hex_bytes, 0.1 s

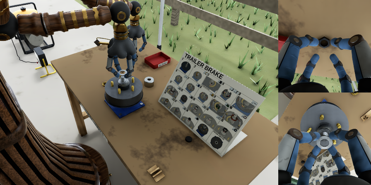R -74 587 811, 0 100 0, 81 0 58, 38, tips 0 -30 178, 30 -1 178, 0 27 178, -28 0 178. L -26 738 1286, 0 100 0, -100 0 -7, 52, tips 0 36 179, 35 0 179, 0 -36 179, -35 0 179. Base. Camera 797, 0 66 75, 100 0 0

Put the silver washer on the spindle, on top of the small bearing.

80D7FD822800800800E1A800800800800800800800800800800800800800800800800800800BB5800800800800800800800800800800800800800800800
